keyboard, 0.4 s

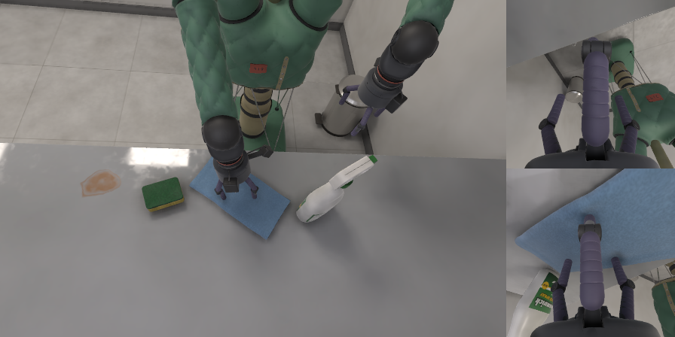R 37 707 267, 20 97 -13, -83 24 50, 83. L 344 583 438, 0 100 0, -98 0 -19, 102. Camera 1626, 10 90 42, 99 -11 0

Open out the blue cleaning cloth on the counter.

R> a2 w18 q14 x1
